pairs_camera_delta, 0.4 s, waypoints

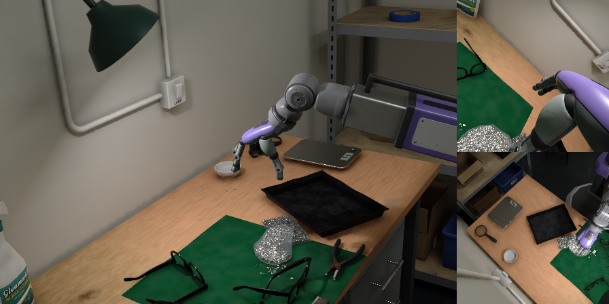R 67 44 1360, 6 91 40, -87 -14 47, 93, tips 15 -10 122, 24 103 119, 6 105 123, -9 32 79, -19 32 71. Camera 792, -6 -92 -40

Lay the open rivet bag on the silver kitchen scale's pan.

position x=+38 y=+157 z=+23 rotation rx=-1.2 ry=-15.0 rz=-6.4 thumb thumb_x=+0 thumb_y=+0 thumb_z=+0 index index_x=+0 index_y=+0 index_z=+0 middle middle_x=-1 middle_y=+0 middle_z=+0 ring ring_x=+0 ring_y=+0 ring_z=+0 little little_x=+1 little_y=+0 little_z=+0
